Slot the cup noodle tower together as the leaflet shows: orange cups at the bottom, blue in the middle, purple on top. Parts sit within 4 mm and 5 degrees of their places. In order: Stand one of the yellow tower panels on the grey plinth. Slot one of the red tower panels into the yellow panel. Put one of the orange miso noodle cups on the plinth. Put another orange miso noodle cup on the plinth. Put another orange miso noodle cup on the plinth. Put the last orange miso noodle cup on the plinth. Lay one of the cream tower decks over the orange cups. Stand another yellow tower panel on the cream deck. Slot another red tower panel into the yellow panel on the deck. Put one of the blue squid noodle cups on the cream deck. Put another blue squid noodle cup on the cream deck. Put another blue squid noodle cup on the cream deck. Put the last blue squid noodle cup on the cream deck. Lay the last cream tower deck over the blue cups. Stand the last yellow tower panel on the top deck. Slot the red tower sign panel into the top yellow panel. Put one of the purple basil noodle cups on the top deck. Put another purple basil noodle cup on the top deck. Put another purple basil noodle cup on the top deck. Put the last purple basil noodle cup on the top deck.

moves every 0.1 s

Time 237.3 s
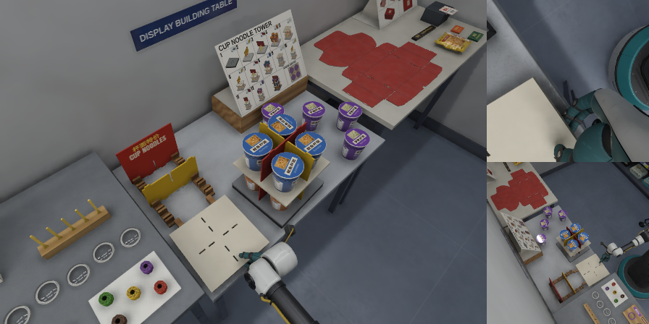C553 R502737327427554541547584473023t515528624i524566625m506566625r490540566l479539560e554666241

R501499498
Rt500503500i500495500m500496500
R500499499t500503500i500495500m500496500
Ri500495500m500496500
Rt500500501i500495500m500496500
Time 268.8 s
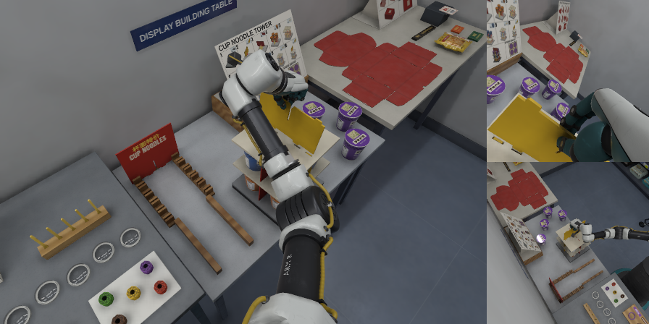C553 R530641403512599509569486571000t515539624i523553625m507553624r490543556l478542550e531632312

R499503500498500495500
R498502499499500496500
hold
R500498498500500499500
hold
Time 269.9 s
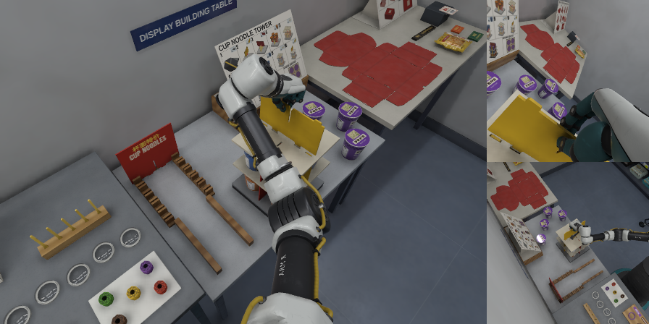C553 R530644404518598507568483571000t515539624i523553625m507553624r490543556l478542550e527634312

R500501499
R500502498
R500503498
R500503498
R499502499
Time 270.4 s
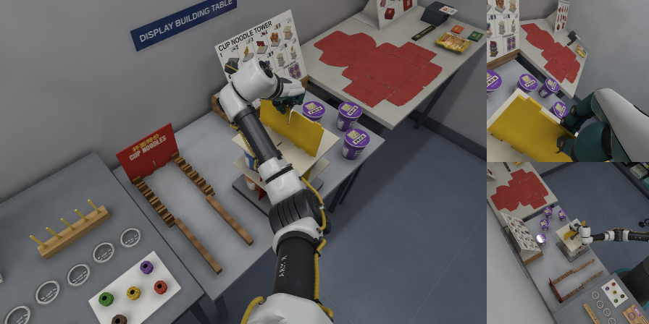C553 R530646404518598507569483571000t515539624i523553625m507553624r490543556l478542550e528634311

R499501499
R499500498
R500500498
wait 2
Rt501513496i499495498m499494497
R500498499t500504499i500498499m499498499
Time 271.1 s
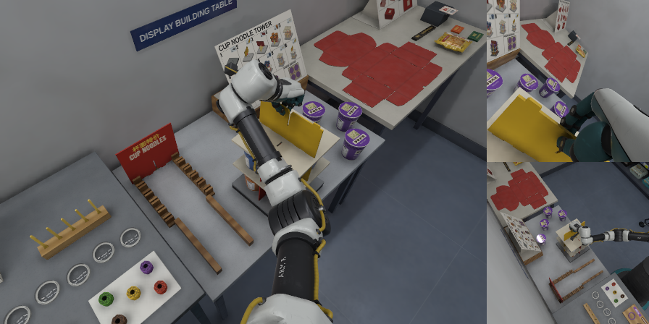C553 R530647404518598507568483571000t515539624i524553625m507553624r490543556l478542550e527635311

Rt500499500i500501500m500501500
R499497498t500497500i500503500m501503500
R499491498i500503500m501503500
R500483498i500502500m500502500
R500474498i500503500m500502500r500498502l500499502
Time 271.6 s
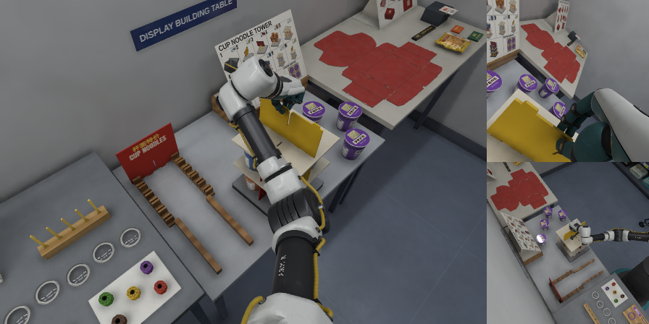C553 R530644404518598507568483571006t515535624i524556625m507556625r490543556l478542550e527634312

R500470498m499502501r500499504l500499503
R500473498r500498507l501498506
R499481498l501499503
R499489498r500500503
Rr500500502l500500502
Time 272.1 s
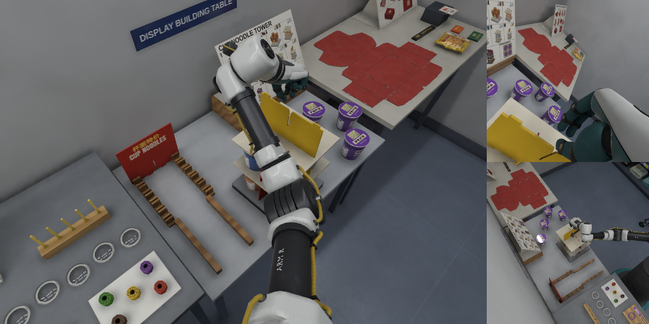C553 R529633403518598507569483571008t515535624i524558625m506558625r490541563l478540556e525630315

Rr500500502
Rr500500502
Rr500500502l500500502
Rr500499501 B499499502
Rr500499501l501500501 B498497506
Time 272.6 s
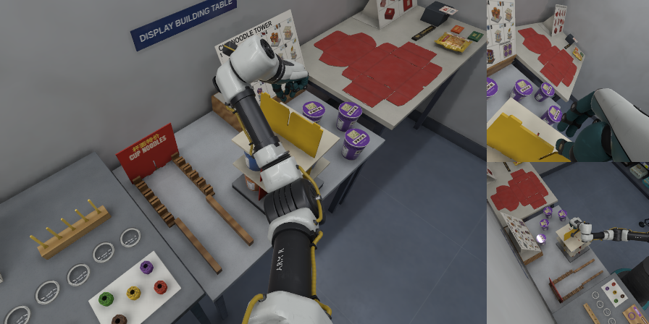C553 R529633404518598507568483571008t515535624i524558625m506558625r490541566l478540559e525630315

B496493511
B493490517
Rl500499501 B491487522
B489484527
B487481532
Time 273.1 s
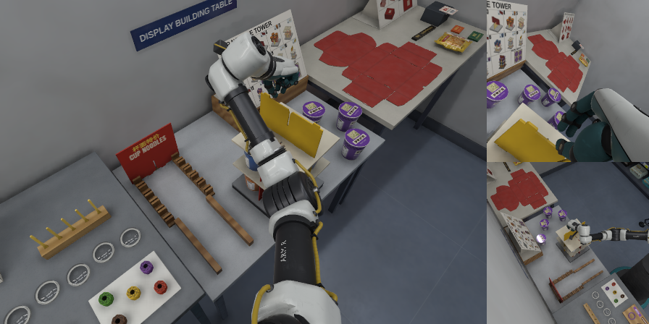C553 R523633408517598508563483576008t515535624i524558625m506558625r490540566l479539560e525629319

B485479536
B484476541
B483473545
B481471548
B480470551
